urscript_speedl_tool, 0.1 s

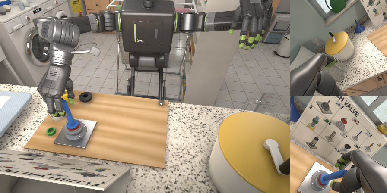R -248 399 373, -5 100 1, -20 0 -98, 38, tips 15 20 125, 24 73 125, 6 74 126, -10 40 65, -22 39 59. L 326 249 572, 0 100 0, 3 0 100, 96, tips 15 12 123, 21 -106 124, 4 -106 125, -13 -107 122, -28 -104 102. Camera 555, 1 68 73, 100 -1 0

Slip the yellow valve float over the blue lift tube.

speedl(in_tool([-0.010, -0.004, -0.119, 0.00, 0.00, 0.00]), a=5) # right
rq_move(155) # right
set_thumb([0.000, 0.000, 0.000]) # right
set_index([0.000, 0.000, 0.000]) # right
set_middle([0.000, 0.000, 0.000]) # right
set_ring([0.000, 0.000, 0.000]) # right
set_little([0.000, 0.000, 0.000]) # right
speedl(in_tool([0.000, 0.000, 0.000, 0.00, 0.00, 0.00]), a=5) # left
rq_move(0) # left
set_thumb([0.000, 0.000, 0.000]) # left
set_index([0.000, 0.000, 0.000]) # left
set_middle([0.000, 0.000, 0.000]) # left
set_ring([0.000, 0.000, 0.000]) # left
set_little([0.000, 0.000, 0.000]) # left
